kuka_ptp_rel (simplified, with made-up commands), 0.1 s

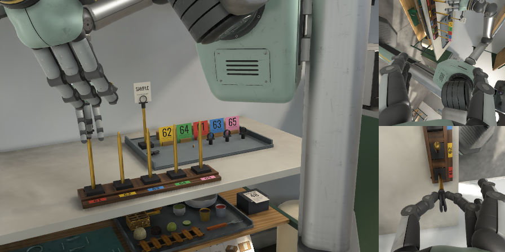R joints 103 24 -116 91 -67 15 26, 553 -121 213, -4 4 -100, -66 75 6, 10, tips 0 -15 145, 23 78 145, 0 13 146, -23 78 145. L joints 56 142 -62 129 -41 84 -132, 206 367 495, 11 -88 -47, 24 -44 87, 126, tips 0 76 145, 23 -74 147, 0 -74 147, -23 -74 147. Torso joints 898. Base. Camera -89 827 527, 32 -91 -27, -95 -32 -3

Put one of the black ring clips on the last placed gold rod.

R: PTP_REL {A1 -0.17, A2 0.00, A3 -0.06, A4 -0.07, A5 0.11, A6 -0.13, A7 -0.06}
R: GRIP(0.0)
